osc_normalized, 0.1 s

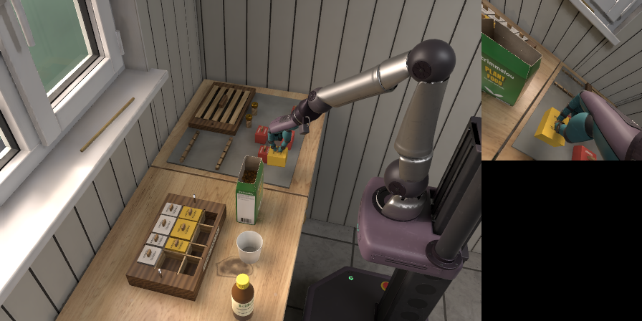R 443 -127 135, 0 0 -100, 100 -2 0, 0, tips 15 40 124, 16 56 125, 6 45 63, -10 42 56, -22 41 51. Base. Camera 284 886 1052, 20 -70 -69, -96 -27 -1

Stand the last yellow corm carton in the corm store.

[0.005, 0.006, 0.035, 0.000, 0.000, 0.000, 0.99, 0.000, 0.000, 0.000, 0.000, 0.000, 0.000, 0.000, 0.000, 0.000, 0.000, 0.000, 0.000, 0.000, 0.000, 0.000, 0.000, 0.000, 0.000]
